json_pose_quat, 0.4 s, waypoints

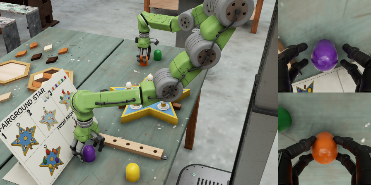R 563 -389 37, 0 0 -100, 0 100 0, 30, tips 19 -22 145, 18 24 146, -18 24 146, -18 -25 146. L 519 415 36, 1 -1 -100, 46 89 0, 68, tips 19 42 147, 18 -42 147, -18 -42 147, -18 42 147. Base. Camera 30 1187 941, 28 -77 -57, -94 -34 0
{"right": {"position": [0.563, -0.389, 0.037], "rotation": [0.001, 0.000, -1.000, 0.000], "gripper": 0.030, "thumb": [0.019, -0.022, 0.145], "index": [0.018, 0.024, 0.146], "middle": [-0.018, 0.024, 0.146], "ring": [-0.018, -0.025, 0.146]}, "left": {"position": [0.519, 0.415, 0.036], "rotation": [0.003, 0.238, 0.971, -0.002], "gripper": 0.068, "thumb": [0.019, 0.042, 0.147], "index": [0.018, -0.042, 0.147], "middle": [-0.018, -0.042, 0.147], "ring": [-0.018, 0.042, 0.147]}, "base": [0.000, 0.000, 0.000]}

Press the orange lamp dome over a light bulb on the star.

{"right": {"position": [0.563, -0.388, 0.041], "gripper": 0.015, "thumb": [0.018, 0.003, 0.134], "index": [0.018, -0.013, 0.127], "middle": [-0.018, -0.014, 0.127], "ring": [-0.018, 0.014, 0.127]}, "left": {"position": [0.519, 0.415, 0.037], "middle": [-0.018, -0.043, 0.147], "ring": [-0.018, 0.043, 0.147]}, "base": [0.000, 0.000, 0.001]}
